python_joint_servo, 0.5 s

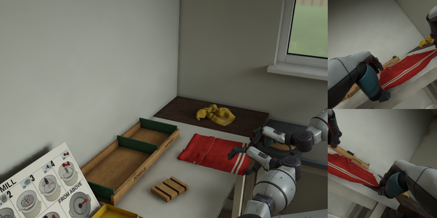R joints -21 103 37 135 -15 -59 109, 722 -337 864, 71 -3 -71, 70 -3 71, 0, tips 22 47 154, 30 63 155, 5 64 155. L joints 109 26 -87 127 -10 -96 85, 723 -95 871, 71 -6 -71, -70 5 -71, 73, tips 21 -11 153, 30 -104 155, 6 -105 154. Torso joints 250. Base. Camera 342 1371 1803, 43 -81 -41, -88 -48 1
right.servo_j([-0.360, 1.793, 0.639, 2.362, -0.254, -1.028, 1.906])
right.gripper.move(0.000)
right.move_thumb(0.022, 0.047, 0.154)
right.move_index(0.030, 0.063, 0.155)
right.move_middle(0.005, 0.064, 0.155)
left.servo_j([1.899, 0.446, -1.526, 2.211, -0.169, -1.676, 1.491])
left.gripper.move(0.073)
left.move_thumb(0.021, -0.011, 0.153)
left.move_index(0.030, -0.104, 0.155)
left.move_middle(0.006, -0.105, 0.154)
torso.move(0.250)
base.move(0.000, 0.000, 0.000)

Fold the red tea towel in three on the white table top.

right.move_thumb(0.023, 0.067, 0.148)
right.move_index(0.029, 0.051, 0.150)
right.move_middle(0.006, 0.058, 0.152)
left.servo_j([1.909, 0.442, -1.499, 2.220, -0.145, -1.687, 1.469])
left.move_thumb(0.021, -0.012, 0.153)
left.move_index(0.030, -0.105, 0.155)
